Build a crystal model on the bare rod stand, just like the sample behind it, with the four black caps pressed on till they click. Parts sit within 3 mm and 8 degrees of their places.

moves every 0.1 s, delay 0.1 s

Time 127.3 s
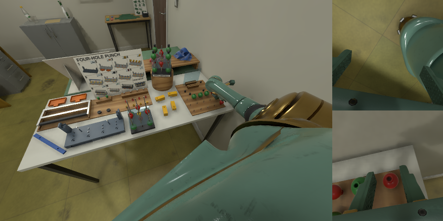C551 R603644390564575520530500405038e587587311 L426669188500600500579500561110e423572129 E462551

R499516500
R500508500
R500503500
hold
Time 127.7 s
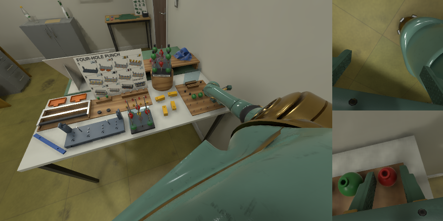C551 R603652390564574520530500405038e584588312 L426669188500600500579500561110e423572129 E462551

R500500500
R500500500500500500482
hold
hold
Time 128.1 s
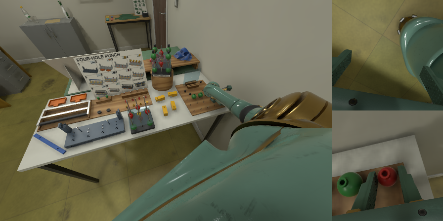C551 R603652390564574520530500405029e584588312 L426669188500600500579500561110e423572129 E462551

hold
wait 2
R501485499
R500470499500499500500
R491461496500496500500
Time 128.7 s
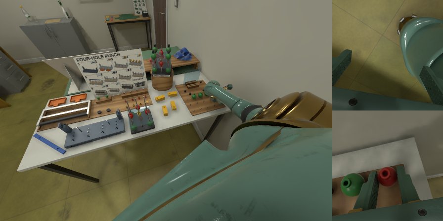C551 R603648390564574521531500405029e585588312 L426669187500600500579500561110e423572128 E462551

R480461492500493500500
R466470488500489500500
R455481485499485499500
R450487484499483499500
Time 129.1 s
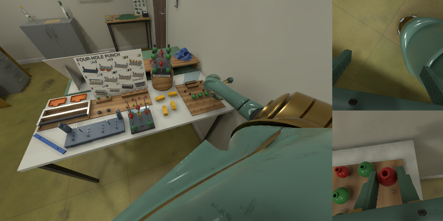C551 R592634386560575529543501410029e592587307 L426669188500600500579500561110e423572129 E462551

R449488483499483500500
R448488483500483500500e498506494
R449488482500482500500
R449488482500482500500
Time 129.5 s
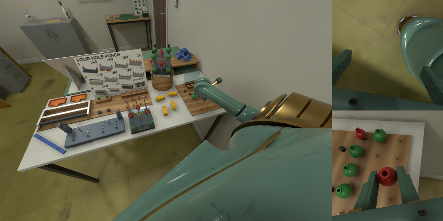C551 R570628379551574544565500424029e591590303 L426669188500600500579500561110e423572129 E462551

R448488482499483500500
R447487483499483500500
R447487484500482501500
R448488483500482501500
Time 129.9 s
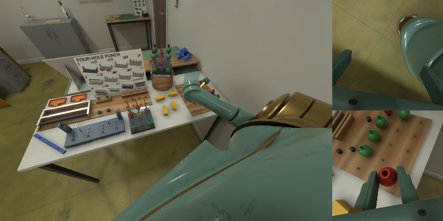C551 R548623372538574555582500443029e587594302 L426669188500600500579500561110e423572129 E462551

R448489482500482500500
R447488482500482500500
R448487482500483500500
R448487482500483501500
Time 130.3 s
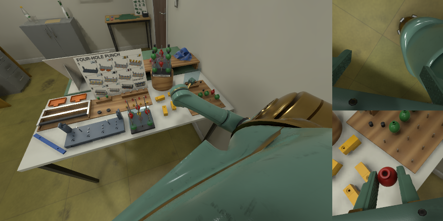C551 R525618365523574563594500466029e578598304 L426669188500600500579500561110e423572129 E462551

R448488481500482501500
R449488481500482500500
R448488482500482500500
R448487481500482501500
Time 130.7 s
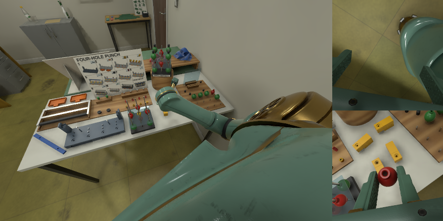C551 R503613357506574567600500492029e565602306 L426669188500600500579500561110e423572129 E462551

R449487481500483501500
R449487480500483500500
R448488480499482500500
R449489481499482501500
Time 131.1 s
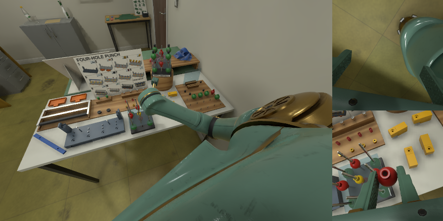C551 R480607348489574566598499518029e551603309 L426669188500600500579500561110e423572129 E462551

R454493483500484501500
R468504488500489501500
R483513494500494501500
R494511498
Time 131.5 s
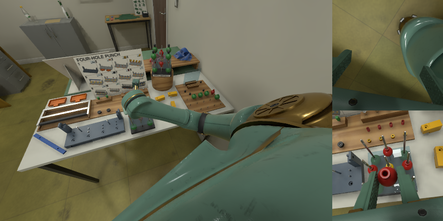C551 R463607342476574562593500536029e540600312 L426669188500600500579500561110e424572129 E462551

R500504500500499500500
hold
hold
hold
R500502500
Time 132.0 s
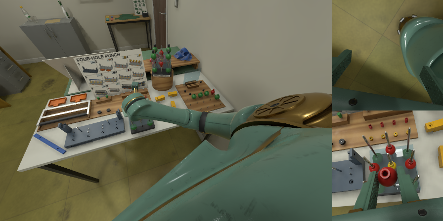C551 R463609342475574562592500538029e541599313 L426669188500600500579500561110e424572129 E462551

R500504501
R500505501
R500505501
R500505500
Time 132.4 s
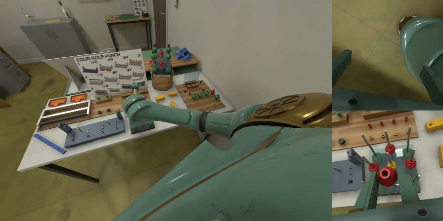C551 R463610342475574562592500538029e542599314 L426669188500600500579500561110e423572129 E462551

R501505500
hold
hold
R500502500
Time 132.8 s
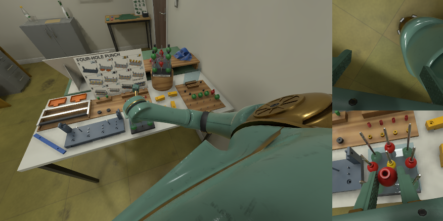C551 R463612343475574562593500538029e543599314 L426669188500600500579500561110e423572129 E462551

R500512500
R500524500
R500534500
R501539500
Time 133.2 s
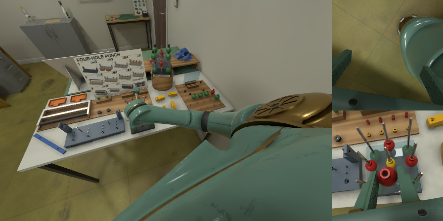C551 R462617343475574562593500538029e545599314 L426669188500600500579500561110e423572129 E462551

R501537500
R501531499
R500522499
R500515500499500500515
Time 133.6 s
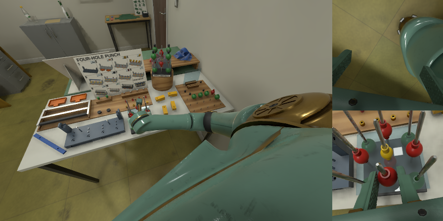C551 R463633343475574562593500538029e548599314 L426669188500600500579500561110e423572129 E462551

R500507500
hold
hold
hold
hold
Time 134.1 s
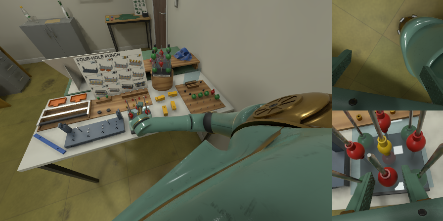C551 R463637343475575562593500538044e548599314 L426669188500600500579500561110e423572129 E462551

R500485500
R500470500
R500457500
R500450500
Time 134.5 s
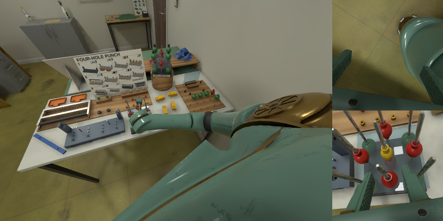C551 R463629342475575561593500538044e548599314 L426669188500600500579500561110e423572129 E462551

R500446501
R502445501501500500497
R511450501500501500507
R523460503499503500495
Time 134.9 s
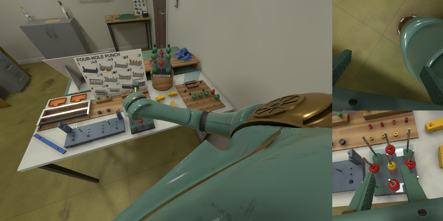C551 R464606343474574562592500538041e542599314 L426669188500600500579500561110e424572129 E462551

R537480507499504499500
R548497512499506499493
R553506517498508499500
R553508521497509499496
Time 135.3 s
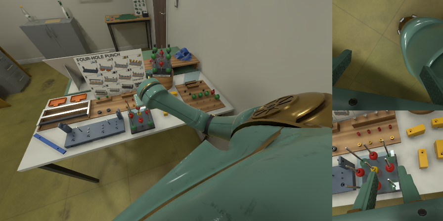C551 R480599346478576562595501532032e546602311 L426669188500600500579500561110e423572129 E462551

R551508523497509499500
R548507523497509499500
R537504519497507500500
R524503513498505500500
